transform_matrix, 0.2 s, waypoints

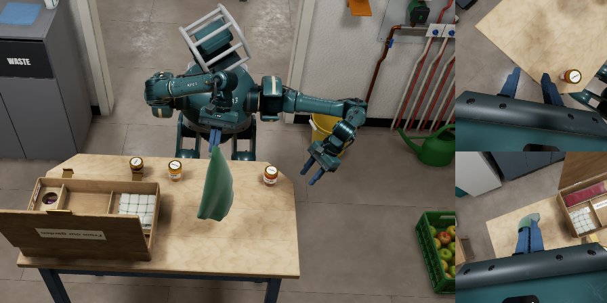R 509 1 402, 56 -14 -81, -17 -98 4, 2. L 437 327 190, 27 -46 -85, -87 -50 0, 40. Base. Camera 1552 27 1586, -66 1 -75, -2 100 3
right matrix: 0.808 -0.172 0.564 0.509 -0.115 -0.984 -0.135 0.001 0.578 0.044 -0.815 0.402; gripper: 0.002
left matrix: 0.424 -0.866 0.266 0.437 -0.733 -0.500 -0.461 0.327 0.533 0.001 -0.846 0.190; gripper: 0.040
base: 0.000 0.000 0.000

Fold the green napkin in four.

right matrix: 0.808 -0.159 0.567 0.509 -0.099 -0.986 -0.135 0.001 0.581 0.053 -0.812 0.402; gripper: 0.000
base: 0.000 0.000 -0.001
